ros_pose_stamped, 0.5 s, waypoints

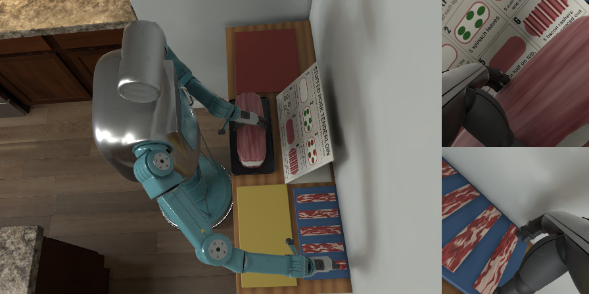R 522 -544 917, 0 0 -100, 100 -7 0, 96, tips 15 -13 123, 21 106 124, 4 106 125. L 361 44 927, 9 5 -99, -99 11 -9, 96, tips 19 25 116, 25 -107 122, 3 -103 123. Base. Camera 288 -636 2367, -4 39 -92, 99 -11 -9
right_pose: {position: {x: 0.5215, y: -0.5438, z: 0.9169}, orientation: {x: 0.732, y: 0.681, z: -0.003, w: 0.001}}
right_gripper: {position: 0.0960}
right_thumb: {thumb_x: 0.0151, thumb_y: -0.0125, thumb_z: 0.1229}
right_index: {index_x: 0.0211, index_y: 0.1062, index_z: 0.1240}
right_middle: {middle_x: 0.0039, middle_y: 0.1058, middle_z: 0.1250}
left_pose: {position: {x: 0.3613, y: 0.0441, z: 0.9270}, orientation: {x: -0.668, y: 0.743, z: -0.015, w: 0.051}}
left_gripper: {position: 0.0960}
left_thumb: {thumb_x: 0.0186, thumb_y: 0.0255, thumb_z: 0.1159}
left_index: {index_x: 0.0249, index_y: -0.1070, index_z: 0.1216}
left_middle: {middle_x: 0.0033, middle_y: -0.1033, middle_z: 0.1227}
base: {forward: 0.0000, left: 0.0000, turn_left: 0.000}

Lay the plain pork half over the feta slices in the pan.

right_pose: {position: {x: 0.5209, y: -0.5437, z: 0.9172}, orientation: {x: 0.732, y: 0.681, z: -0.003, w: 0.001}}
right_thumb: {thumb_x: 0.0152, thumb_y: -0.0124, thumb_z: 0.1230}
right_index: {index_x: 0.0212, index_y: 0.1054, index_z: 0.1240}
right_middle: {middle_x: 0.0038, middle_y: 0.1059, middle_z: 0.1251}
left_pose: {position: {x: 0.3600, y: 0.0321, z: 0.9056}, orientation: {x: -0.666, y: 0.744, z: -0.018, w: 0.056}}
left_thumb: {thumb_x: 0.0159, thumb_y: 0.0235, thumb_z: 0.1166}
left_index: {index_x: 0.0255, index_y: -0.0941, index_z: 0.1246}
left_middle: {middle_x: 0.0026, middle_y: -0.0907, middle_z: 0.1233}
base: {forward: 0.0003, left: 0.0007, turn_left: 0.001}
